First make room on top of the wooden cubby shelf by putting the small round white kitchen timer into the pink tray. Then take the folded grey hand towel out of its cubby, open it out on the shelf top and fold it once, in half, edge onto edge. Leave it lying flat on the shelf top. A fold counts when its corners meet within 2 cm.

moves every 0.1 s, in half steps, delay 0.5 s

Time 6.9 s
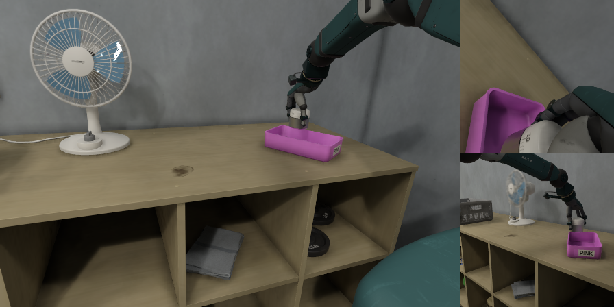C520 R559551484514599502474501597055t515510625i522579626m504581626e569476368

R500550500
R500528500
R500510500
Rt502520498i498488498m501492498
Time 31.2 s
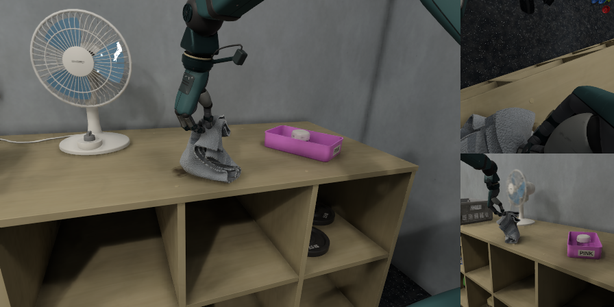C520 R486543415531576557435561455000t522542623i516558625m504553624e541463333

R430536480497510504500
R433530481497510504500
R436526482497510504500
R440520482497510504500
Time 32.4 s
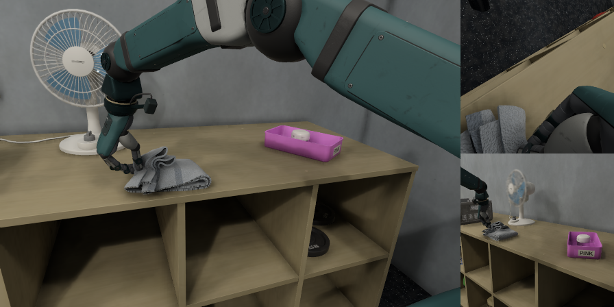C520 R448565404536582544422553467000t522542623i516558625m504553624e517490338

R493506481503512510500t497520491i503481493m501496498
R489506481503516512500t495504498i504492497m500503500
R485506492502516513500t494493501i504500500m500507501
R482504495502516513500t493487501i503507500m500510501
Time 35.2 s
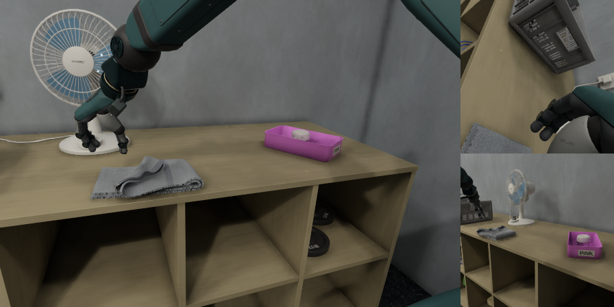C520 R439550394508594534402500521054t515512625i521581626m504581625e529466324

R526504516508506512500t500498500i500502500m500502500
R539506526514510520500
R547508533518512527500t500497500i500503500m500503500
R553512536520514528500i500502500
R556512537520514528500t500497500i500502500m500502500
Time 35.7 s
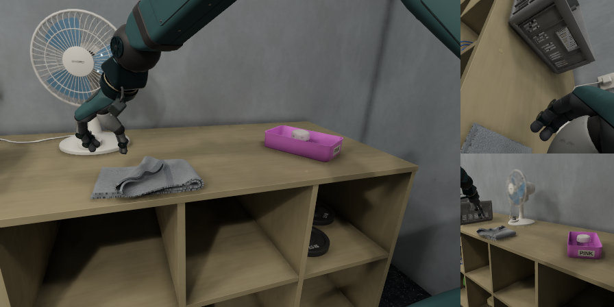C520 R438550394507594534402500521054t515512625i521581626m504581625e529466324

R557514539520514528500m500502500
R554516538522514527500i500502500
R539534530517510521500i500501500
R521554521511506513500
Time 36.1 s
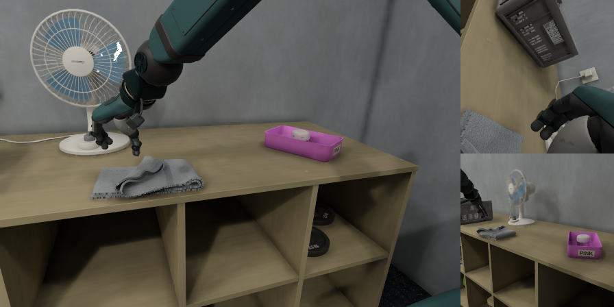C520 R445551399498591542405486526058t515510625i521583626m504583625e533462324

R506560513
R496550506
R480528505500498500500
R462510505499496498500
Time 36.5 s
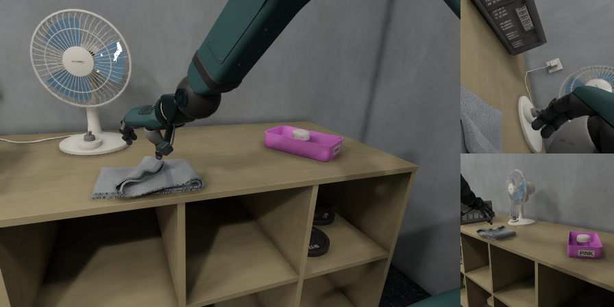C520 R456554407485582555413463531063t515508625i521585626m504586625e537461326

R452500506499494498500
R446500504499494498500
R444500505500494500500
R444500505500494500500
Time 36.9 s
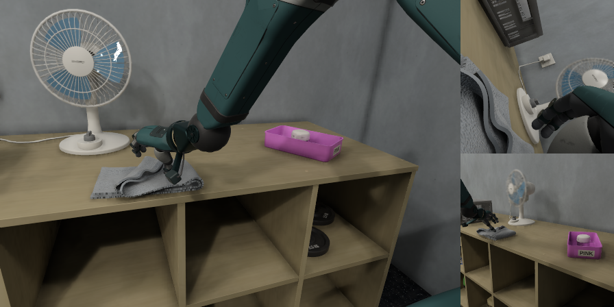C520 R458564410482578559416456532063t515508625i521586626m504586625e534467332

R442500504499494498500
R442500504499494498500
R444500505500494500500
R444500505500494500500
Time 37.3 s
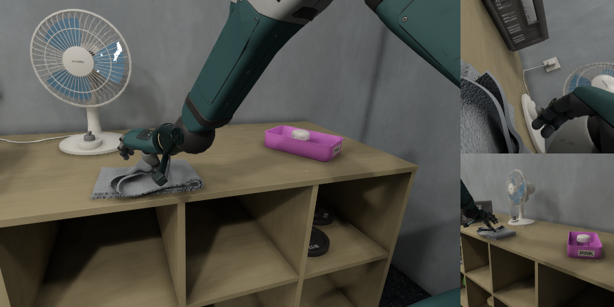C520 R449566411481579558414457529064t515507625i521586626m504586625e529471333

R444500503499494498500
R444494503498494496500
R456472501492496488500t500504500i500497500m500498500
R475450494488496479500t500503500m500497500
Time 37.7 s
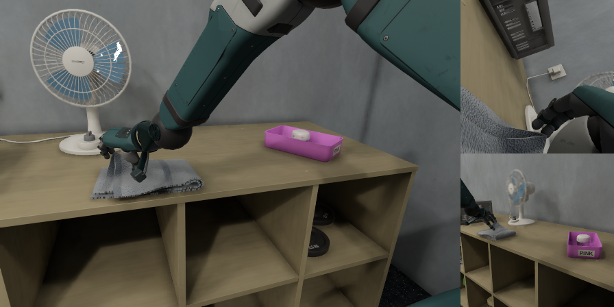C520 R437566413479579557413459526064t515507625i521586626m504586625e524476334

R502440481484496472500t500507500i500496500
R527448469481496469500t500502500i500498500m500497500
R549462459479498470500t500505500i500496500
R561470452480498472500t500499500i500500499m500499500
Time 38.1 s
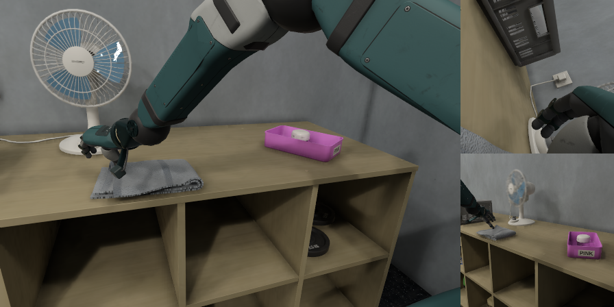C520 R426566414479580556411460523064t515507625i521586626m504586625e520482335

R555480458483498475500t500499500i500500499m500499500
R541488469487500482500i500501500
R523496484493500490500
hold
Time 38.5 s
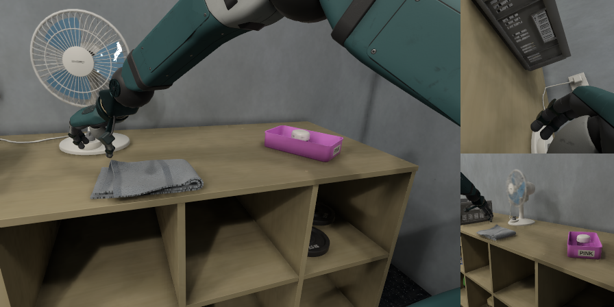C520 R425556410492588546405479523055t515513625i521582626m504583625e521478332

R502500499
hold
R498502501
R494516510499502498500
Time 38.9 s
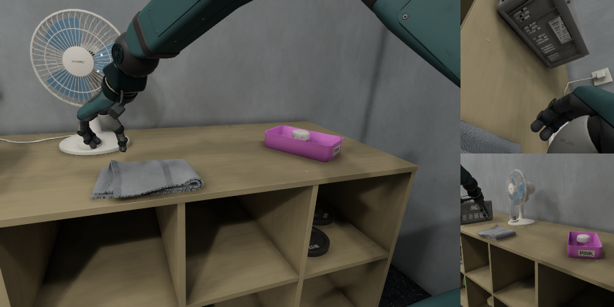C520 R436551401507593536403498523054t515513625i521581625m504582625e526470328

R488532521496502497500
R484552530496502497500
R480562532498502496500
R485562525
R493554512499500498500
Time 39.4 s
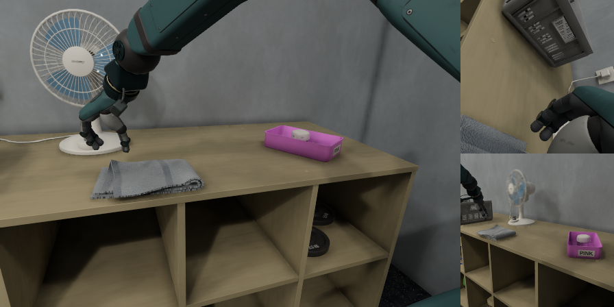C520 R437551401508593535403500523054t515512625i521581625m504581625e527469328

R499542503
R500534500
R500520500
hold
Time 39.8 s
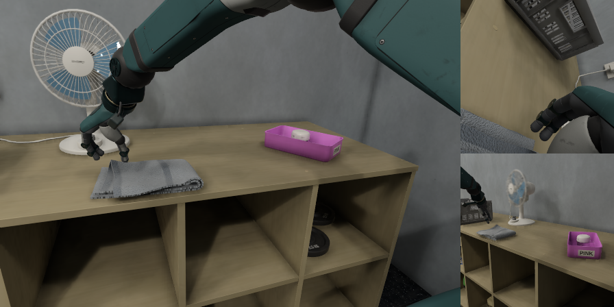C520 R434561406511594532403503525054t515512625i521581625m504581625e522478333

hold
hold
R502498499t500505500i500497500m500498500
R504498498t501517498i500489499m500494499
